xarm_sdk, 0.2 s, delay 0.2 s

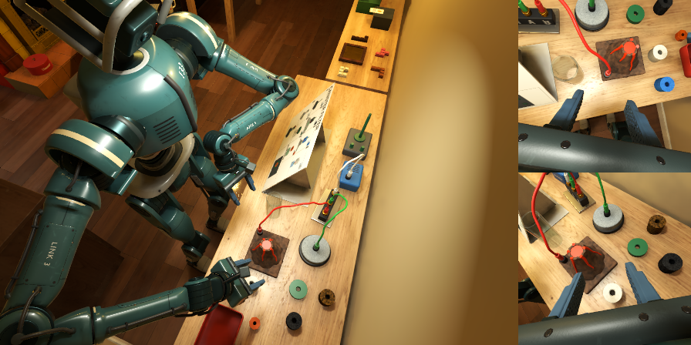R 416 -247 176, 39 56 -73, 82 -57 0, 59. L 306 -40 211, 38 -15 -91, -39 -92 -1, 60. Base. Camera 505 -407 996, -20 50 -85, 94 35 -1
right.set_servo_cartesian([415.8, -246.7, 175.5, 179.6, -42.9, 55.4])
right.set_gripper_position(455)
left.set_servo_cartesian([306.4, -39.8, 211.0, -179.3, -24.1, -23.4])
left.set_gripper_position(462)
base.move(0.0, 0.0, 0.0)

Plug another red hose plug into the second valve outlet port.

finish()
